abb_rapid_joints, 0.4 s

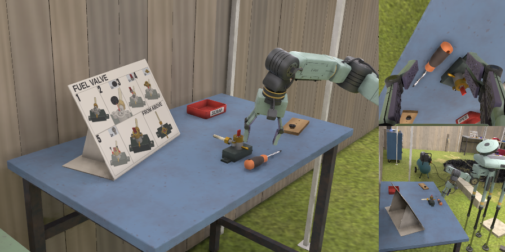R joints 0 110 -79 89 -85 105 -43, 640 369 120, 25 -7 -96, 72 68 14, 76. Torso joints 585. Base. Camera -177 1390 631, 70 -62 -35, -66 -75 3
MoveAbsJ [0.1,109.7,-79.2,89.4,-85.0,105.0,-43.0], vmax, fine, tool0;
g_MoveTo 75.9;
Set_torso [584.5];
Set_base [0.0,0.0,0.0];

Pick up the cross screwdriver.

MoveAbsJ [0.3,108.6,-79.0,83.4,-82.1,105.5,-35.2], vmax, fine, tool0;
g_MoveTo 66.8;
